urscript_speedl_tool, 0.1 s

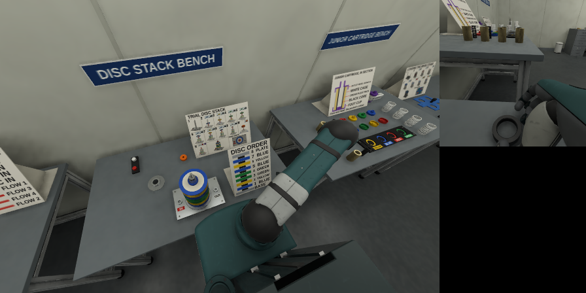R 406 833 392, -2 79 62, 100 0 3, 36, tips 15 12 111, 15 82 113, 6 44 74. Base. Camera 850, 0 79 62, 100 0 0

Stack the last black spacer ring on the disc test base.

speedl(in_tool([-0.021, -0.001, 0.031, 0.00, 0.00, 0.00]), a=5)
rq_move(171)
set_thumb([0.000, 0.010, 0.020])
set_index([0.010, -0.010, 0.020])
set_middle([0.000, 0.000, -0.011])
set_base([0.000, 0.000, 0.00])
